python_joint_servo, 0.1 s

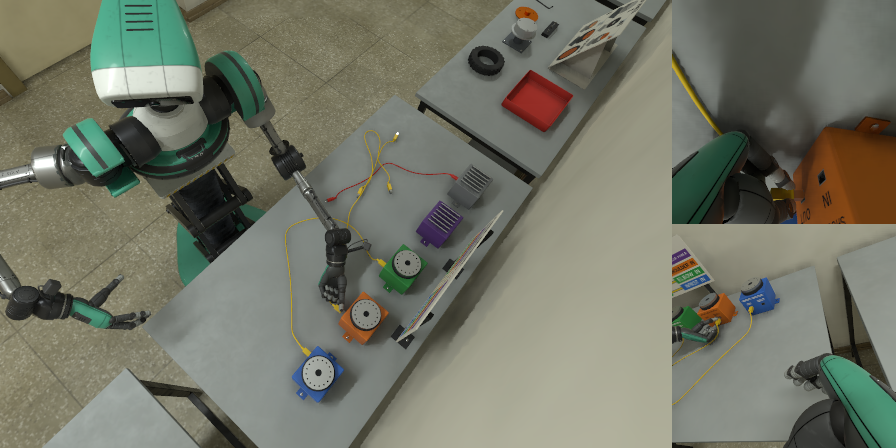R joints 94 119 -95 120 135 -57 12, 326 -353 191, -14 81 -57, 96 -4 -29, 96, tips 15 -12 123, 21 106 124, 4 106 125, -13 107 122, -28 104 102. L joints 37 8 -16 73 43 -57 163, 687 77 40, 84 -53 -6, 18 18 97, 0, tips 10 -36 125, 18 -55 127, 7 -45 63, -10 -43 56, -22 -42 51. Torso joints 258. Base. Camera 812 -189 1207, -27 34 -90, 66 74 9
right.servo_j([1.643, 2.080, -1.658, 2.094, 2.350, -1.000, 0.216])
right.gripper.move(0.096)
right.move_thumb(0.015, -0.012, 0.123)
right.move_index(0.021, 0.106, 0.124)
right.move_middle(0.004, 0.106, 0.125)
right.move_ring(-0.013, 0.107, 0.122)
right.move_little(-0.028, 0.104, 0.102)
left.servo_j([0.648, 0.141, -0.282, 1.274, 0.753, -1.002, 2.842])
left.gripper.move(0.000)
left.move_thumb(0.010, -0.036, 0.125)
left.move_index(0.018, -0.055, 0.127)
left.move_middle(0.007, -0.045, 0.063)
left.move_ring(-0.010, -0.043, 0.056)
left.move_little(-0.022, -0.042, 0.051)
torso.move(0.258)
base.move(0.000, 0.000, 0.000)

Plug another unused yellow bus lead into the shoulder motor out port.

right.servo_j([1.643, 2.079, -1.658, 2.094, 2.350, -0.999, 0.217])
left.servo_j([0.659, 0.137, -0.277, 1.252, 0.759, -0.986, 2.831])
left.move_thumb(0.016, -0.052, 0.120)
left.move_index(0.020, -0.037, 0.120)
left.move_little(-0.022, -0.042, 0.052)
